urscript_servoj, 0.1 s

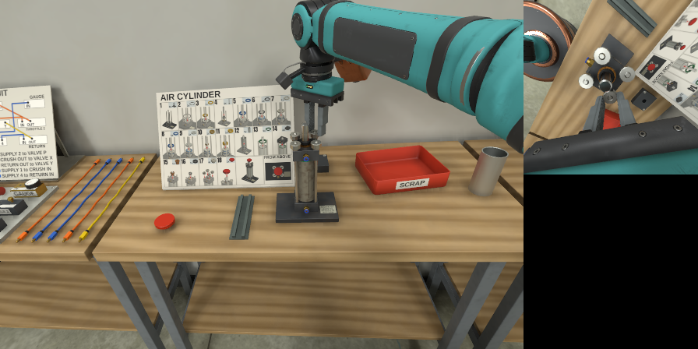R joints -11 -4 92 0 92 67, 600 106 227, 0 0 -100, 83 56 0, 22. Base. Camera -18 317 539, 83 -10 -56, -17 -98 -9
servoj([-0.1943, -0.0759, 1.6081, -0.0003, 1.6072, 1.1727])
rq_move(203)
set_base([0.000, 0.000, 0.0000])

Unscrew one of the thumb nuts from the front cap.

servoj([-0.1970, -0.0765, 1.6089, 0.0032, 1.6002, 0.5211])
rq_move(217)
set_base([0.000, 0.000, -0.0002])
